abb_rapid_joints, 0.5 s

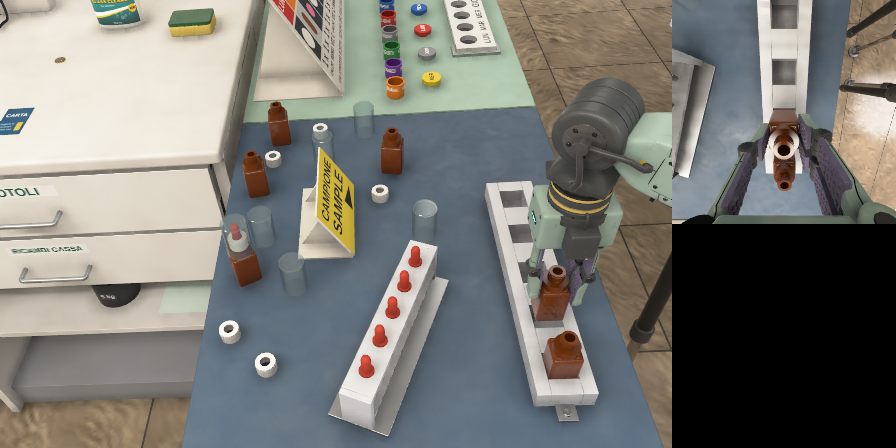R joints -104 104 61 135 59 99 54, 469 153 92, 0 0 -100, -100 2 0, 35. Torso joints 619. Base. Camera 697 639 715, 5 -70 -71, -100 1 -8
MoveAbsJ [-104.2,103.8,60.6,135.2,58.9,99.4,53.6], vmax, fine, tool0;
g_MoveTo 34.8;
Set_torso [618.7];
Set_base [0.0,0.0,0.0];

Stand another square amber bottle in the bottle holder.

MoveAbsJ [-104.3,103.4,61.3,135.6,59.8,99.2,53.6], vmax, fine, tool0;
g_MoveTo 26.0;
